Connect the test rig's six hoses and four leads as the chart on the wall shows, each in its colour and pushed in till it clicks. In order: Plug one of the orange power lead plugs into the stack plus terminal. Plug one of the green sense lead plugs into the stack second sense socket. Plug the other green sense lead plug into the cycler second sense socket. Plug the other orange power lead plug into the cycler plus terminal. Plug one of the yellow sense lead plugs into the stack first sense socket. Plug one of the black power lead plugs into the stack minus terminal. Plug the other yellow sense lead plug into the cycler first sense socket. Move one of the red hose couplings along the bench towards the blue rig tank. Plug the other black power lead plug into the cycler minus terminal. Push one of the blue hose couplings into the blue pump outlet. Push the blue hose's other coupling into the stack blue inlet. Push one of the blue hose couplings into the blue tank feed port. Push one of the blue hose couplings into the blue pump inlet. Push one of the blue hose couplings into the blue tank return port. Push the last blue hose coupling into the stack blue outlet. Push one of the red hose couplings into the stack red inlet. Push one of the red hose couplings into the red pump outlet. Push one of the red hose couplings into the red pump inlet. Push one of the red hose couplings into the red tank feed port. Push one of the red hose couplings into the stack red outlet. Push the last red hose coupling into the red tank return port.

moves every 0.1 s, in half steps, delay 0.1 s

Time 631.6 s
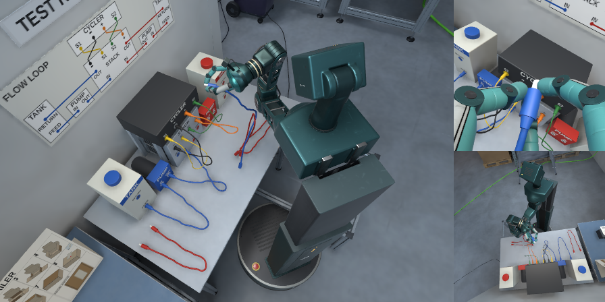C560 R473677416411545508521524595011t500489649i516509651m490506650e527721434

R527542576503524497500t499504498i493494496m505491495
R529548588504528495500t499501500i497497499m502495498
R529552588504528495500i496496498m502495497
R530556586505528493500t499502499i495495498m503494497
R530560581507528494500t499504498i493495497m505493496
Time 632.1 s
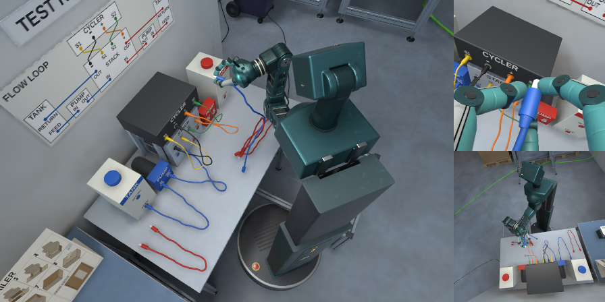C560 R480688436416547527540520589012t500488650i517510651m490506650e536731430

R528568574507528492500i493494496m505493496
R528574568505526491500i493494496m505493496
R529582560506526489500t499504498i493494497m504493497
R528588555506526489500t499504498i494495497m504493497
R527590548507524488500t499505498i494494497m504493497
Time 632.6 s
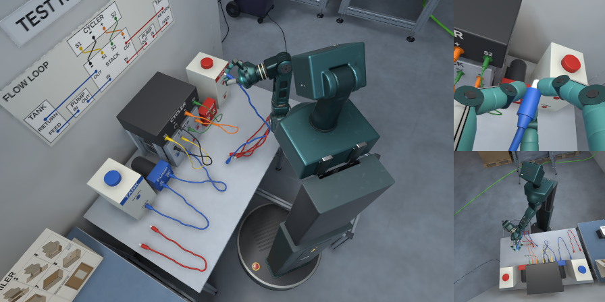C560 R488707456429550549562512578011t500488650i516509651m490506650e541743421

R526592546507524488500t499505498i494494497m504493496
R524592545507524488500t499505498i494494497m504493496
R524594545505524487500t499505497i494494496m504493496
R524592545505522487500i494494497m503493497
R524594545505522487500i494494497m503493497
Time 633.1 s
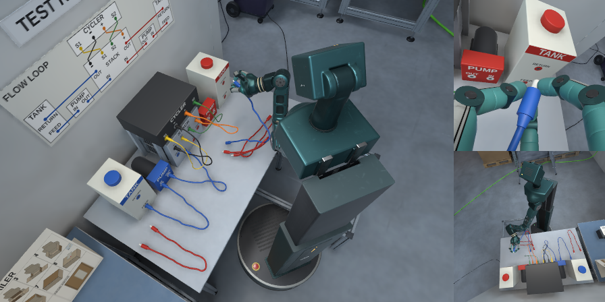C560 R495732469447554565578501563011t500488650i516509651m491505650e542755405

R524594545503524486500t499505498i494494497m503493497
R524594543504524484500t499505498i494494497m503493497
R523594541504524484500t499505498i494494497m503493497
R522596538503524482500i494494497m503493497
R521598536503526480500i494494497m503493497
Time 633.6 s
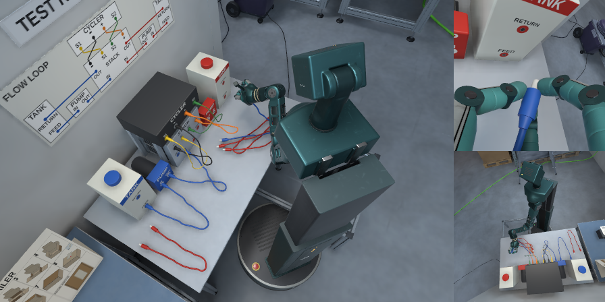C560 R502757481468556576588488546011t500488650i516509651m490506650e542762393

R519598535502526477500i494494497m503493497
R520598533500524477500i494494497m503493497
R520600531500524477500t499505497i494493496m503493497
R519600528499524478500t499505497i494493496m503493497
R516596525498522482500i494493496m503493497
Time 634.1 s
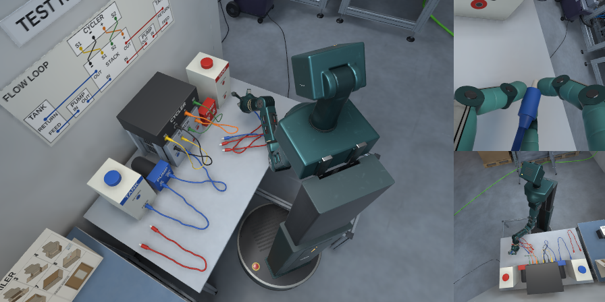C560 R508784491498559581591468525011t500488650i516509651m490505650e539764387

R512578519498516489500i494493497m503493497
R508556512500510494500i494493497m503493497
R504530506501506498500i494493497m503493497
Ri494493496m502493497
Rt499502499i498495498m500497499
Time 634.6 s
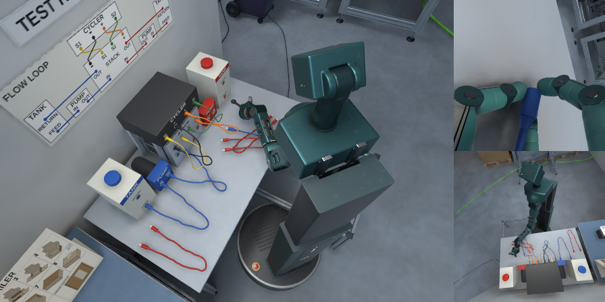C560 R512802495514559580590459514011t500488650i516509651m490505650e538764388

Ri498495498m499497499
Ri498495498m500496499
Ri497495498m500496499
R503500503498496499500i497495498m501496499
R514498507494488500500i497495498m501496499
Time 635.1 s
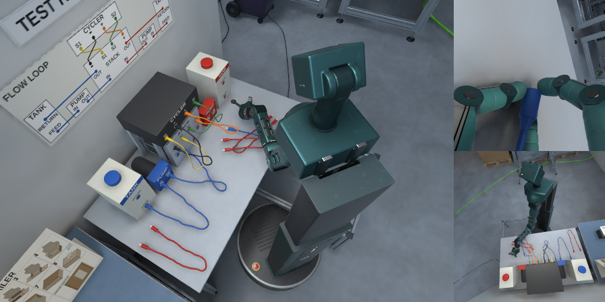C560 R512802495514559580590459514012t500488650i516509651m490506650e538764388

R525496513490478503500i497495498m501496499
R538498518484470503500i497495498m500496499
R544500519480468501500i497494498m501496499
R541504515481476499500t499503498i496493497m502495498
R531508509485484501500i496493497m502495498
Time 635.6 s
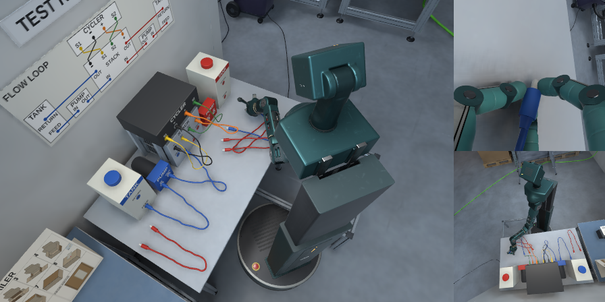C560 R519802498498567574585463536012t500488650i516509651m490506650e542761396

R516506504491492501500t499502499i498494498m500496499
R504500500496498499500i498494498m500497499
Ri498494498m500497499
R500500500i498494498m500496499
Ri498494498m500496499
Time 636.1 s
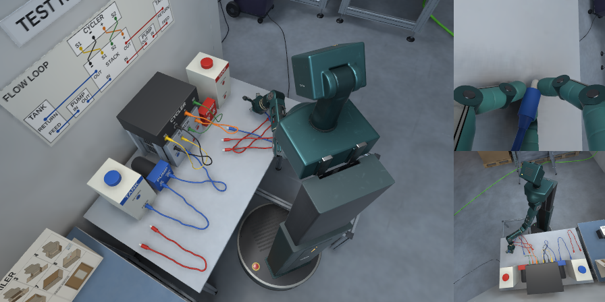C560 R523803499493572569582465545012t500487650i516509651m490506650e544758401

Rt499506498i493491496m504493497
R500498500t499513494i483486489m513488491
Rt500510495i487489492m510491493
Rt500501499i497498499m501498499
Rt500498500i501501500m498501501
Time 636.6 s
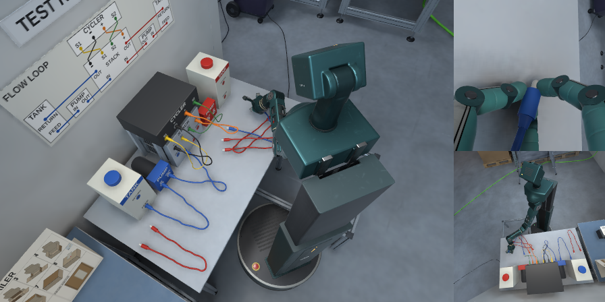C560 R523803499493572569582465545009t500489650i515509650m492505649e544758401

Rt500497500i502501500m497502501
Rt500497500i502501500m497502500
Rt500497500i503502500m497502500
Rt500491501i507504501m491505501
Rt500489501i508505501m489506501
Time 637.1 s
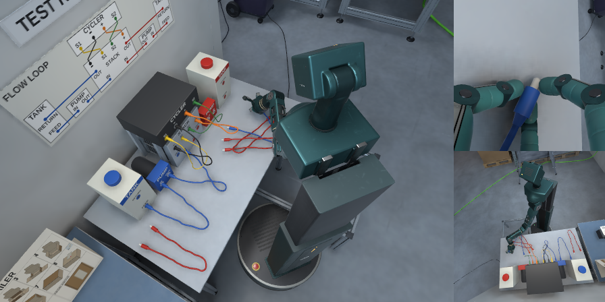C560 R523803499493572569582465545018t500484650i518511651m487507650e544758401

Rt500491501i506503501m491505501
Rt500493502i502501501m494503502
R500496500t500494502
R500484500t500494502m498501501
R500468500t500495502
